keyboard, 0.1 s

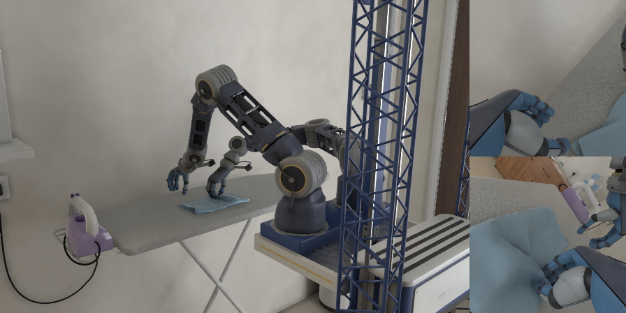R -72 605 1702, -5 100 3, -78 -3 -62, 5, tips 13 34 102, 17 51 104, 3 52 104, -11 50 103. L -211 554 1631, -7 99 7, 68 10 -73, 36, tips 13 -15 104, 17 -63 106, 3 -64 105, -10 -64 102. Camera 1498, 0 25 97, 100 0 0

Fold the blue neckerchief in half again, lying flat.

R> r3 x4 middle 0 -1 0 L> x1
